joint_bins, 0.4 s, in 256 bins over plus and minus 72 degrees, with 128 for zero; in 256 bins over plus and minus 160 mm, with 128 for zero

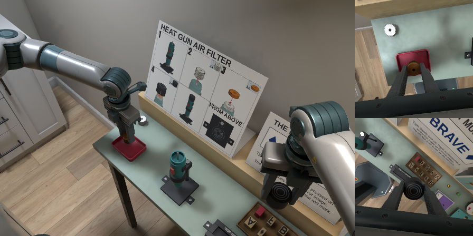R joints 99 69 -90 116 -84 96 -154, 510 -404 284, 0 0 -100, 37 -93 0, 51. L joints 76 32 -94 108 75 -83 68, 549 121 73, 0 0 -100, -15 -99 0, 34. Torso joints 759. Camera 125 -387 923, 53 37 -76, 57 -82 0

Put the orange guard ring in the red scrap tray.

128 128 128 128 128 128 128 82 126 128 127 126 126 130 127 51 128
